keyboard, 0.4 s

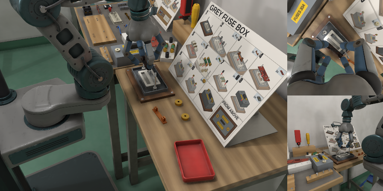R 7 518 799, 11 99 4, 32 0 -95, 60, tips 0 -40 157, 33 0 156, 0 40 157, -34 0 156. Base. Camera 633, 0 65 76, 100 0 0

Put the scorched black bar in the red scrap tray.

> d16 r24 s47 e1 j1 x15
